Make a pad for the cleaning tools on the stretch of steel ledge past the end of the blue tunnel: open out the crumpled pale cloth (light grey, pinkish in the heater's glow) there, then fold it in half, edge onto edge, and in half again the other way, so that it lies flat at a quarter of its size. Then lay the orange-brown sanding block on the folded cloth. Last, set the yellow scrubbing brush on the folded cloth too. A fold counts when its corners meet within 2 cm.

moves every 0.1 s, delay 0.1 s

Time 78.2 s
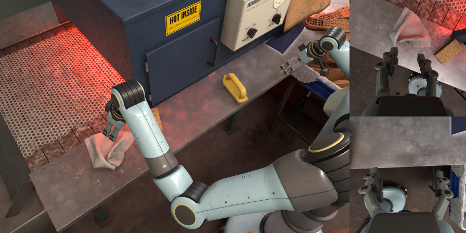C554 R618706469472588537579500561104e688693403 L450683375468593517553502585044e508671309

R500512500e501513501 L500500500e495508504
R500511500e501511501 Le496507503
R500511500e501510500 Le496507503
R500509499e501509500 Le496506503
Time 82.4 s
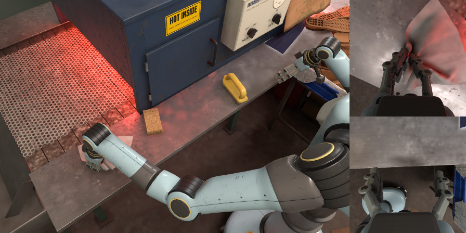C554 R618715469472588537579500561104e688704404 L426727366476597509539501592003e505678316

L500497499
L499489496501499500500
L498481493
L498481490
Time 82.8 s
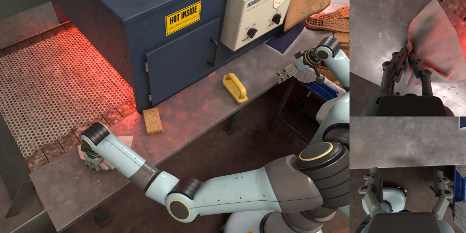C554 R618715469472588537579500561104e688704404 L425724366476597510538500592003e505678315

L497485486
L496492480
L495497476
L496502475
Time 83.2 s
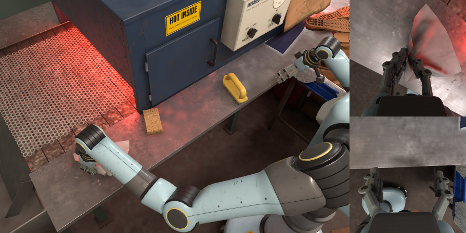C554 R618715469472588537579500561104e688704404 L424719358476597510538500592003e503676309

L497505477
L499509481
L500511485
L501513488
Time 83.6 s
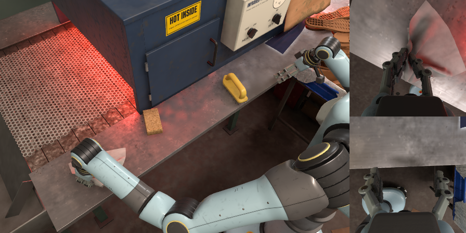C554 R618715469472588537579500561104e688704404 L423722349476597510538500592003e502675300

L502513490
L502510493
L501506496
hold
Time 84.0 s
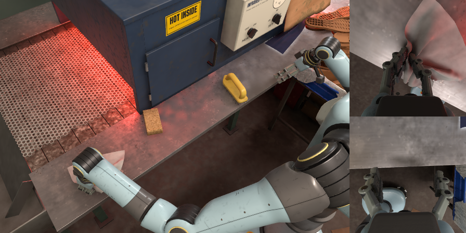C554 R618715469472588537579500561104e688704404 L423727346476597510538500592003e504676296

hold
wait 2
L500501500500501500505
L500501500500501500516
hold
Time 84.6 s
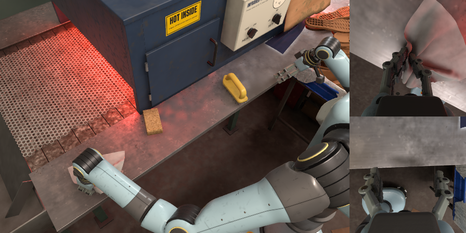C554 R618715469472588537579500561104e688704404 L423727345476597510539500592003e504676296

L500500500500499500523
L501499500
L501497499500500500515
L500490499
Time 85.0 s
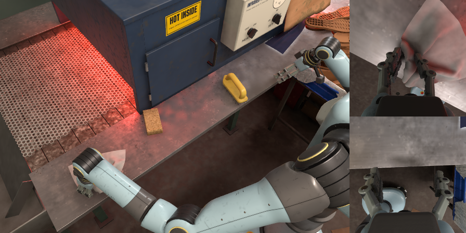C554 R618715469472588537579500561104e688704404 L423727346476597510538500592033e504676296

L501482500
L504474502
L509469505499501499500
L518468512499502498500
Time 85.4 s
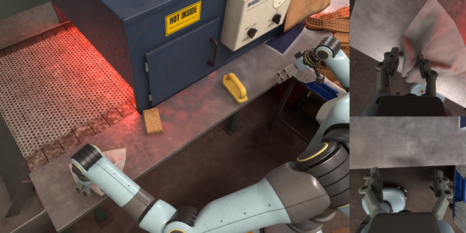C554 R618715469472588537579500561104e688704404 L424720346476597510538500592040e503674294

L525469518499503498500
L530469521498504498500
L532469523498504497500
L531471523499504497500
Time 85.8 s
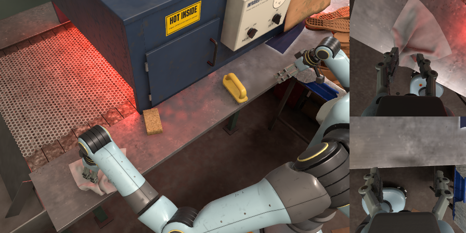C554 R618715469472588537579500561104e688704404 L434707352478597509542501591040e502673294

L528473521499504497500
L521480515499503498500
L514487510499502498500
L507494505
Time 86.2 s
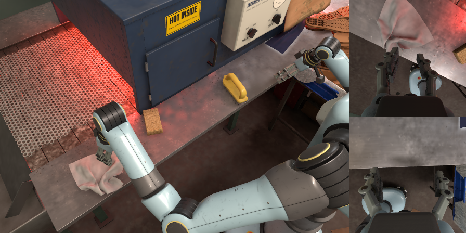C554 R618715469472588537579500561104e688704404 L446696360481598508547502588040e502674300

hold
hold
hold
L500506504499501499503
L499513510499502497497
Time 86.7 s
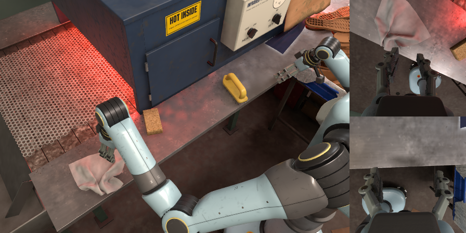C554 R618715469472588537579500561104e688704404 L448694361483598508548502588040e502675302

L498524518498504495500
L498533523497506494495
L498539527496507493500
L498539527496507493500
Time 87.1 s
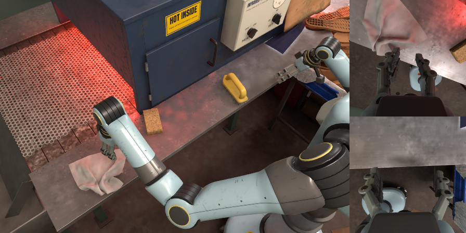C554 R618715469472588537579500561104e688704404 L447704368490599505553501585035e505678313

L498536522497506494500
L499533516498505496500
L499528508
L500523503499501501503
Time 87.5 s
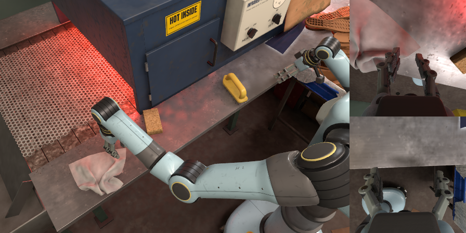C554 R618715469472588537579500561104e688704404 L446720378501600501560499580035e507677328

L500517500
L500513500500500500496
L500507500
L501504499500500500490
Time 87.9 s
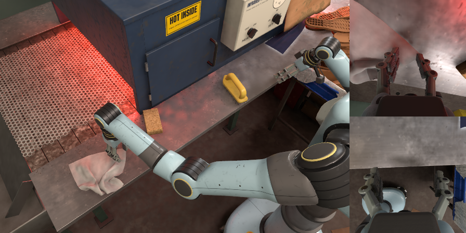C554 R618715469472588537579500561104e688704404 L446728379500600500561500579038e508678330

L501505499500500500492
L500505499500500500490
hold
L501504499499500500490
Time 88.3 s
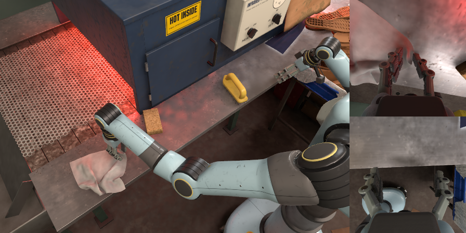C554 R618715469472588537579500561104e688704404 L446728379500600500561500579019e508678330

L501504499500500500492
L501504499500500499494
hold
L500504499499499500495
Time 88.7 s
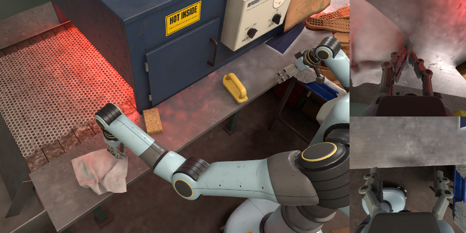C554 R618715469472588537579500561104e688704404 L446728379500600501561500579009e508678330

L501504499500500500500
hold
hold
L500504499499499499500
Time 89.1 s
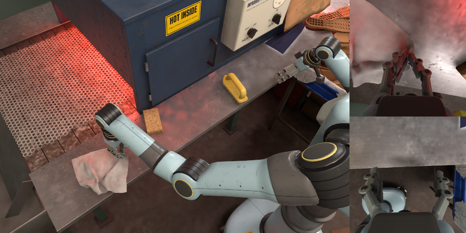C554 R618715469472588537579500561104e688704404 L446728379500600501562500579003e508678330

hold
hold
L501504498500500500500
hold
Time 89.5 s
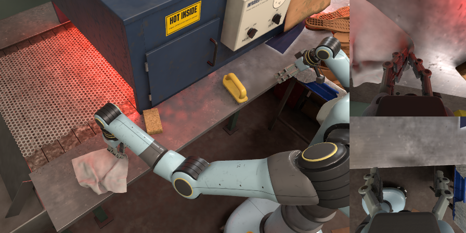C554 R618715469472588537579500561104e688704404 L446728379500600500561500579003e508678331

hold
L500500500500499499500
L500496501500498499500
L500488503500496500500
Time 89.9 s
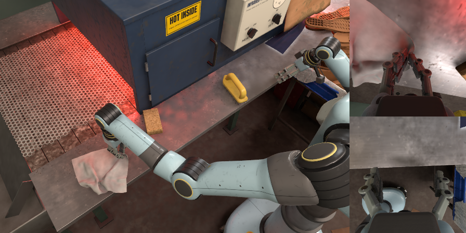C554 R618715469472588537579500561104e688704404 L446728379500600500561500579002e508678330

L499481505500495500500
L498480510500492500500
L498483514499489500500
L498486519499487500500
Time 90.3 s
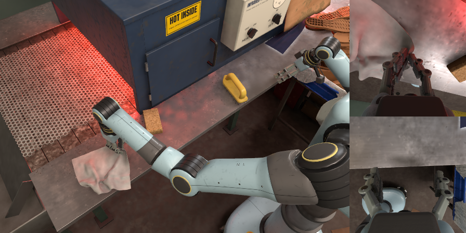C554 R618715469472588537579500561104e688704404 L445722382500600500554499584002e507675333

L498489522500485500500
L498493523500485500500
L499497522500486501500
L500500521500487501500
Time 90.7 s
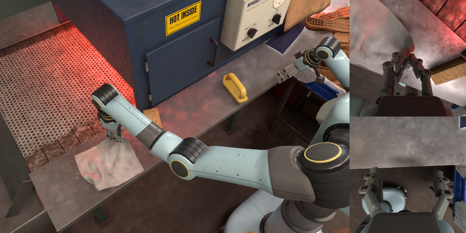C554 R618715469472588537579500561104e688704404 L444717391501600500535500594002e506668342

L500502519500488501500
L500502514500492500500
L500501509501495500500
L500500504
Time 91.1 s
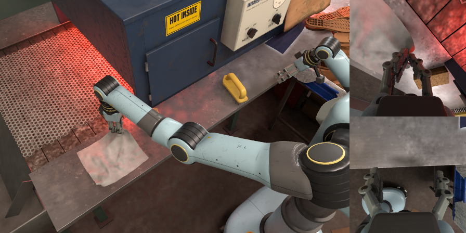C554 R618715469472588537579500561104e688704404 L444718399501600499519501598002e506662350

hold
hold
hold
hold
